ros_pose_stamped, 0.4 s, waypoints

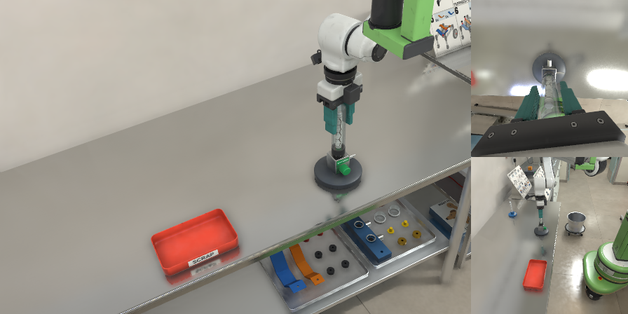R 669 119 162, 0 0 -100, 22 -98 0, 42. Base. Camera -91 631 856, 73 -24 -65, -40 -91 -12
pose: {position: {x: 0.6692, y: 0.1195, z: 0.1615}, orientation: {x: 0.994, y: 0.111, z: 0.001, w: 0.001}}
gripper: {position: 0.0419}
base: {forward: 0.0000, left: 0.0000, turn_left: 0.000}

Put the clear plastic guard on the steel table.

pose: {position: {x: 0.6682, y: 0.1202, z: 0.1617}, orientation: {x: 0.944, y: -0.329, z: 0.000, w: 0.001}}
base: {forward: 0.0001, left: 0.0000, turn_left: 0.000}
